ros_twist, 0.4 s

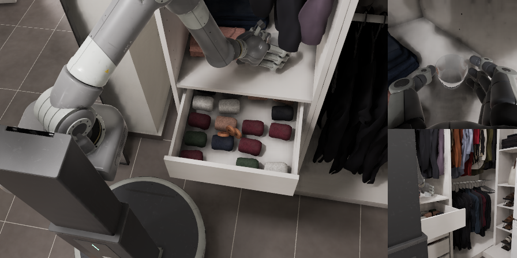R 580 -488 255, 59 -60 -54, -72 -70 0, 76, tips 0 -51 176, 30 47 178, 0 48 178, -30 48 178. Camera -393 -494 1465, 44 16 -88, 19 -98 -8

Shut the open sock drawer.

twist: {linear: {x: -0.011, y: 0.013, z: 0.012}, angular: {x: 0.00, y: 0.00, z: 0.00}}
gripper: {position: 0.078}
thumb: {thumb_x: 0.000, thumb_y: 0.000, thumb_z: 0.000}
index: {index_x: 0.000, index_y: 0.000, index_z: 0.000}
middle: {middle_x: 0.000, middle_y: 0.000, middle_z: 0.000}
ring: {ring_x: 0.000, ring_y: 0.000, ring_z: 0.000}
